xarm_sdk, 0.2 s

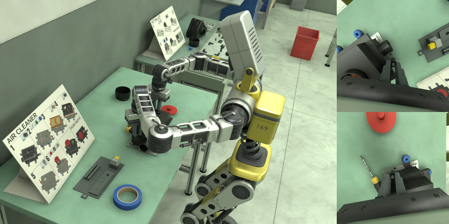R 443 1 104, 0 0 -100, -100 8 0, 14. L 439 217 104, 0 0 -100, 68 74 0, 14. Base. Camera -61 1363 1075, 25 -79 -56, -92 -38 11
right.set_servo_cartesian([442.9, 0.6, 104.0, -179.9, 0.1, -94.3])
right.set_gripper_position(106)
left.set_servo_cartesian([439.4, 217.0, 104.2, 179.8, 0.1, 137.4])
left.set_gripper_position(106)
base.move(0.0, 0.0, 0.0)

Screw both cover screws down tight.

right.set_servo_cartesian([442.9, 0.6, 104.8, -179.9, 0.1, -82.3])
left.set_servo_cartesian([439.4, 217.0, 106.2, 179.8, 0.1, 148.9])
base.move(0.1, 0.0, 0.0)
